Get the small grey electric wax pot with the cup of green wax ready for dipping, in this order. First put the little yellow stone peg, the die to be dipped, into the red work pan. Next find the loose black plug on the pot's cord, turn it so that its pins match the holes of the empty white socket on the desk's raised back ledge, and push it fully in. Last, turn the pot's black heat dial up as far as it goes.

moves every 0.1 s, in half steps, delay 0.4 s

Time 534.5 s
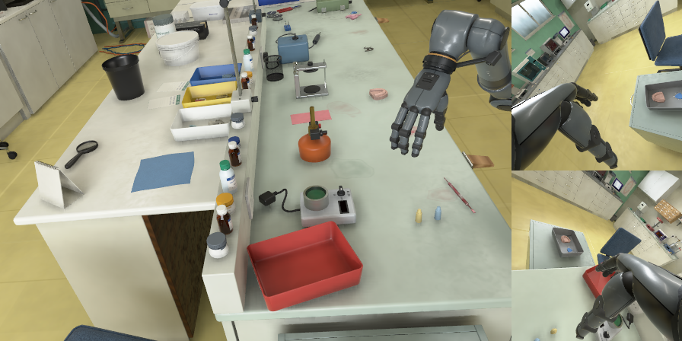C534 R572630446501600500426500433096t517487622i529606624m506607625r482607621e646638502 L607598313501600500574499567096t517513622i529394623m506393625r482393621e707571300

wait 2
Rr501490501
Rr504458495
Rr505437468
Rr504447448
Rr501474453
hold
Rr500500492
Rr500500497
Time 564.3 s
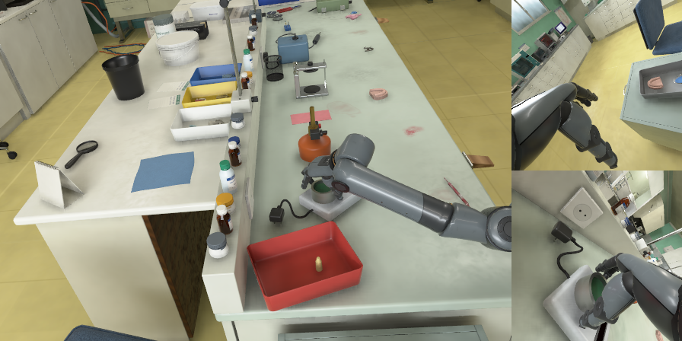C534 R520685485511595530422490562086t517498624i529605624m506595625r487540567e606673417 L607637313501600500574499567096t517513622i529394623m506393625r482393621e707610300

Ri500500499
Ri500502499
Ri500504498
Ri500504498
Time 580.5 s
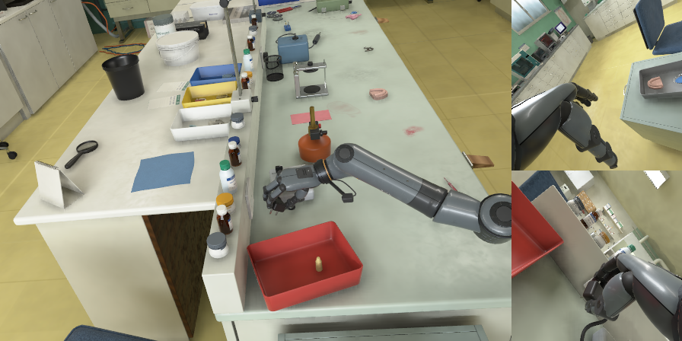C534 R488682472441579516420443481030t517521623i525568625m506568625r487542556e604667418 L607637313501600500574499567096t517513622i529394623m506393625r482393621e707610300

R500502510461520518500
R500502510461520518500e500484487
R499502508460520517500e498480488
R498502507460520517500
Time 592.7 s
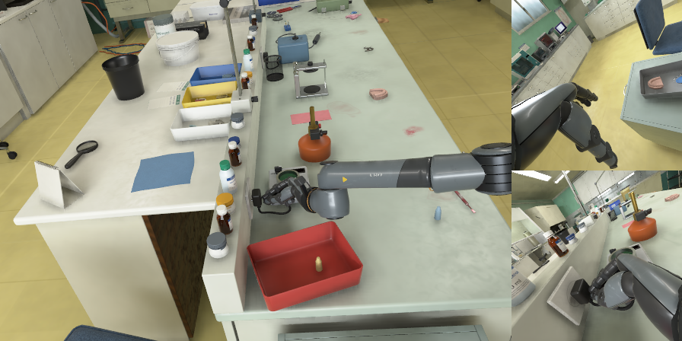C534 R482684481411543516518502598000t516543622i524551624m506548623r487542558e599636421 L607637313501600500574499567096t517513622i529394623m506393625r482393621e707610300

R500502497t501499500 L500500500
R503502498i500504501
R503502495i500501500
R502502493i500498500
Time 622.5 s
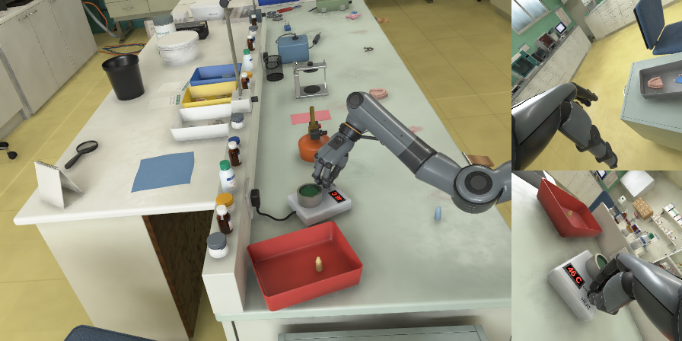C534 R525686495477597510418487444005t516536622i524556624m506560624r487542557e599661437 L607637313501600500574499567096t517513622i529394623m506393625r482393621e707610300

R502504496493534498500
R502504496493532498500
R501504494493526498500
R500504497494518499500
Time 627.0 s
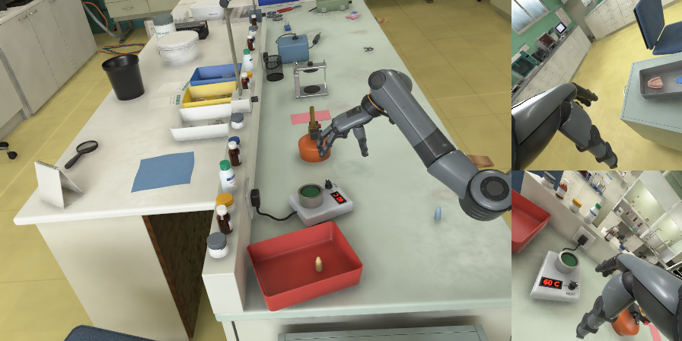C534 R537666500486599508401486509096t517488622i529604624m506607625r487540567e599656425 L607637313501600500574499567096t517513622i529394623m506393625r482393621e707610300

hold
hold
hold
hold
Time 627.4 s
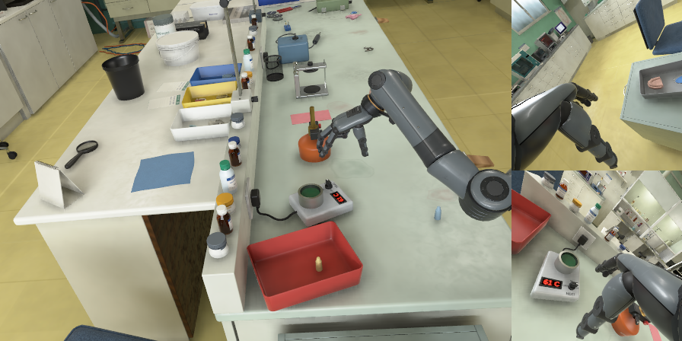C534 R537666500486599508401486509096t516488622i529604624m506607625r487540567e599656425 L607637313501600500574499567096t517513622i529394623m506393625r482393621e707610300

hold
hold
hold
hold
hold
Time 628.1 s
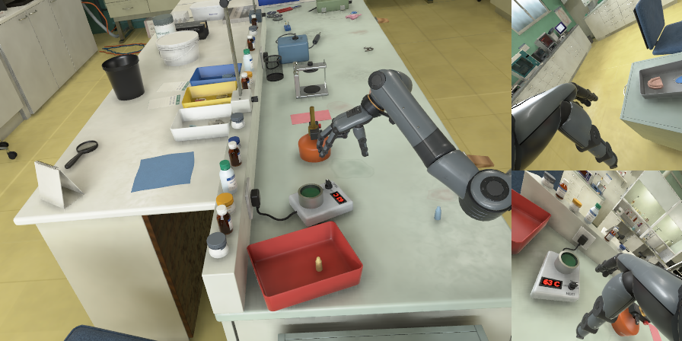C534 R537666500486599508401486509096t516488622i529604624m506607625r487540567e599656425 L607637313501600500574499567096t517513622i529394623m506393625r482393621e707610300

done
